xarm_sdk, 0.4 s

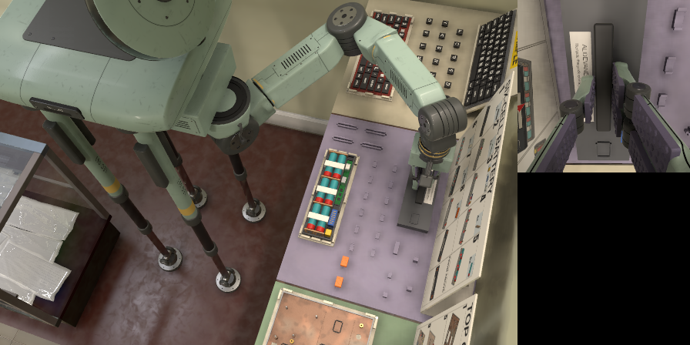R 693 2 862, 0 0 -100, -100 0 0, 15. Camera 654 -615 1991, -26 41 -87, 94 32 -12
arm.set_servo_cartesian([693.1, 1.7, 861.5, -179.8, 0.0, -90.1])
arm.set_gripper_position(108)

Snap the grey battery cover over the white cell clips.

arm.set_servo_cartesian([661.6, -10.7, 894.0, -180.0, 0.1, -78.4])
arm.set_gripper_position(58)
